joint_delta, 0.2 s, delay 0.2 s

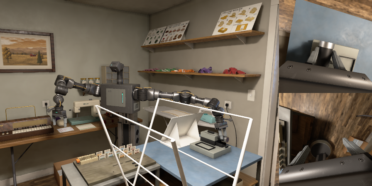R joints 112 27 -118 88 -73 20 150, 580 -255 1027, 0 0 -100, 0 -100 0, 110. L joints 85 103 -118 28 -54 32 -91, 28 957 930, 15 26 -95, 87 -50 0, 43. Torso joints 755. Base. Camera 1711 1011 1502, -89 -43 -14, -43 90 0

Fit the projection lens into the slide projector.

R500501500501500499500500 L512507495514504487502490 B500500500
